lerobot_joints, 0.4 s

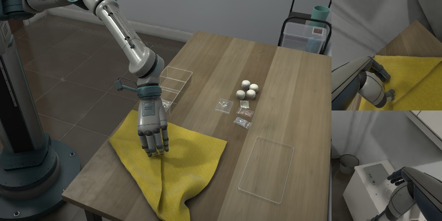R joints 154 18 65 87 84 99 -141, 499 0 354, 0 0 -100, 98 -17 0, 93, tips 15 -10 122, 21 103 119, 4 105 123, -13 105 119, -28 101 98. L joints 125 53 12 55 -1 -39 -52, 639 566 27, 10 16 -98, -96 26 -5, 28, tips 15 -26 121, 21 -69 123, 4 -69 123, -13 -69 120, -28 -72 108. Torso joints 633. Camera 1244 466 658, -75 17 -63, 21 98 1
{"right_j1.pos": 153.5, "right_j2.pos": 18.0, "right_j3.pos": 65.5, "right_j4.pos": 87.2, "right_j5.pos": 83.6, "right_j6.pos": 99.2, "right_j7.pos": -141.3, "right_grip.pos": 100, "right_thumb_x.pos": 14.8, "right_thumb_y.pos": -9.7, "right_thumb_z.pos": 122.0, "right_index_x.pos": 21.3, "right_index_y.pos": 103.4, "right_index_z.pos": 119.1, "right_middle_x.pos": 3.9, "right_middle_y.pos": 105.1, "right_middle_z.pos": 122.9, "right_ring_x.pos": -12.6, "right_ring_y.pos": 105.4, "right_ring_z.pos": 119.5, "right_little_x.pos": -28.4, "right_little_y.pos": 101.5, "right_little_z.pos": 98.4, "left_j1.pos": 125.4, "left_j2.pos": 52.5, "left_j3.pos": 11.7, "left_j4.pos": 54.7, "left_j5.pos": -1.1, "left_j6.pos": -38.8, "left_j7.pos": -51.5, "left_grip.pos": 30, "left_thumb_x.pos": 14.6, "left_thumb_y.pos": -26.4, "left_thumb_z.pos": 121.5, "left_index_x.pos": 21.0, "left_index_y.pos": -68.6, "left_index_z.pos": 122.9, "left_middle_x.pos": 4.0, "left_middle_y.pos": -69.1, "left_middle_z.pos": 122.7, "left_ring_x.pos": -12.7, "left_ring_y.pos": -69.1, "left_ring_z.pos": 119.7, "left_little_x.pos": -28.2, "left_little_y.pos": -72.0, "left_little_z.pos": 108.0, "t1.pos": 633.5}

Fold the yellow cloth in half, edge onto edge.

{"right_j1.pos": 153.5, "right_j2.pos": 17.9, "right_j3.pos": 65.5, "right_j4.pos": 87.0, "right_j5.pos": 83.6, "right_j6.pos": 99.1, "right_j7.pos": -141.3, "right_grip.pos": 100, "right_thumb_x.pos": 14.8, "right_thumb_y.pos": -9.7, "right_thumb_z.pos": 122.0, "right_index_x.pos": 21.3, "right_index_y.pos": 103.4, "right_index_z.pos": 119.1, "right_middle_x.pos": 3.9, "right_middle_y.pos": 105.1, "right_middle_z.pos": 122.9, "right_ring_x.pos": -12.6, "right_ring_y.pos": 105.3, "right_ring_z.pos": 119.5, "right_little_x.pos": -28.4, "right_little_y.pos": 101.5, "right_little_z.pos": 98.4, "left_j1.pos": 123.5, "left_j2.pos": 52.7, "left_j3.pos": 12.8, "left_j4.pos": 54.1, "left_j5.pos": -0.7, "left_j6.pos": -38.0, "left_j7.pos": -52.6, "left_grip.pos": 29, "left_thumb_x.pos": 14.8, "left_thumb_y.pos": -26.3, "left_thumb_z.pos": 121.5, "left_index_x.pos": 20.9, "left_index_y.pos": -68.8, "left_index_z.pos": 122.9, "left_middle_x.pos": 4.1, "left_middle_y.pos": -68.7, "left_middle_z.pos": 122.9, "left_ring_x.pos": -12.6, "left_ring_y.pos": -69.2, "left_ring_z.pos": 119.7, "left_little_x.pos": -28.2, "left_little_y.pos": -72.1, "left_little_z.pos": 108.0, "t1.pos": 633.4}
